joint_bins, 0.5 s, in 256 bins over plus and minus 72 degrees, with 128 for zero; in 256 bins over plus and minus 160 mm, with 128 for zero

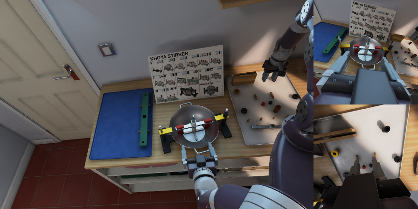R joints 89 59 11 86 2 22 -19, 73 -640 124, 2 -4 -100, -95 -30 0, 38. L joints -26 13 84 70 -51 -58 11, 381 -131 228, 29 -87 -40, -95 -32 0, 94. Torso joints 911. Base. Camera 338 150 937, 30 -52 -80, -95 -27 -18

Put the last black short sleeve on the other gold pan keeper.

136 153 118 95 126 145 147 104 128 128 128 128 128 128 128 255 128 128 128 128
